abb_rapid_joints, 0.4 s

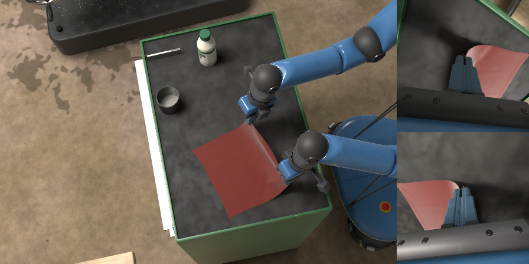R joints -12 27 82 1 -97 -94, 622 -94 1023, 20 6 -98, -94 -28 -21, 3. L joints -16 18 96 -7 -104 -60, 561 108 1024, 20 6 -98, 94 29 21, 2. Torso joints 817. Camera 763 419 2392, 1 -35 -94, -98 19 -8
T_ROB_R: MoveAbsJ [-12.3,26.8,82.1,1.0,-96.8,-94.3], vmax, fine, tool0;
T_ROB_R: g_MoveTo 2.6;
T_ROB_L: MoveAbsJ [-15.6,18.2,95.8,-6.8,-103.7,-59.6], vmax, fine, tool0;
T_ROB_L: g_MoveTo 2.3;
Set_torso [816.7];

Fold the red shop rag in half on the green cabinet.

T_ROB_R: MoveAbsJ [-12.3,28.8,82.5,1.7,-88.3,-94.1], vmax, fine, tool0;
T_ROB_R: g_MoveTo 4.4;
T_ROB_L: MoveAbsJ [-15.4,20.2,96.6,-12.4,-97.1,-61.3], vmax, fine, tool0;
T_ROB_L: g_MoveTo 0.9;
